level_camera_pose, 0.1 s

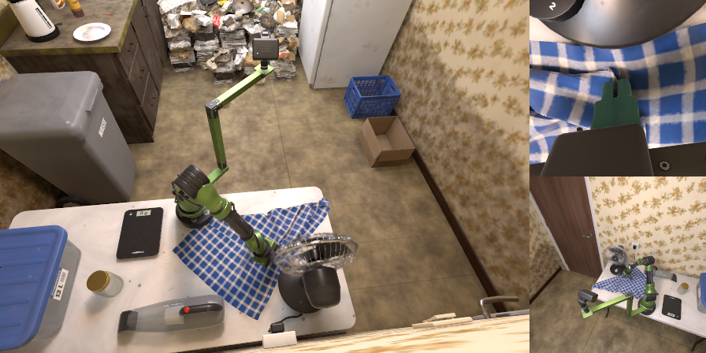R 66 1053 284, 36 93 -3, -48 16 -86, 2. Camera 1819, 2 84 55, 100 -3 0
R516763321536593497452516414002

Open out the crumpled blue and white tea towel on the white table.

R515760322536593497452516414000
